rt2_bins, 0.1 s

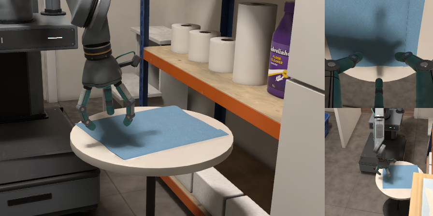R 669 144 523, -3 16 -99, 94 -34 -8, 74, tips 0 -45 147, 39 22 147, -38 23 147. Camera 1645 -152 896, -87 38 -32, 39 92 3

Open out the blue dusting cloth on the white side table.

0 116 140 127 125 127 110 122 128 128 128 128 128 128 128 128 128
